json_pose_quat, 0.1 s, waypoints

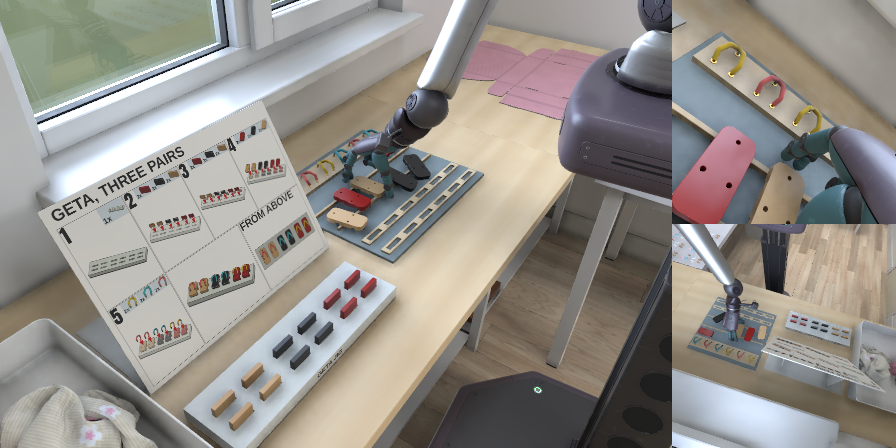R 527 -59 27, 0 0 -100, 99 -10 0, 94, tips 15 -8 124, 23 102 125, 7 101 125, -10 40 66, -21 39 59. Base. Camera 58 839 703, 41 -67 -61, -85 -52 0
{"arm": {"position": [0.527, -0.059, 0.027], "rotation": [0.001, -0.743, -0.670, 0.002], "gripper": 0.094, "thumb": [0.015, -0.008, 0.124], "index": [0.023, 0.102, 0.125], "middle": [0.007, 0.101, 0.125], "ring": [-0.010, 0.040, 0.066], "little": [-0.021, 0.039, 0.059]}, "base": [0.000, 0.000, 0.000]}

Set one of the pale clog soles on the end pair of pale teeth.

{"arm": {"rotation": [-0.004, -0.743, -0.670, 0.001], "gripper": 0.088, "thumb": [0.015, -0.002, 0.124], "index": [0.023, 0.097, 0.125], "middle": [0.007, 0.096, 0.125], "ring": [-0.010, 0.040, 0.065]}}
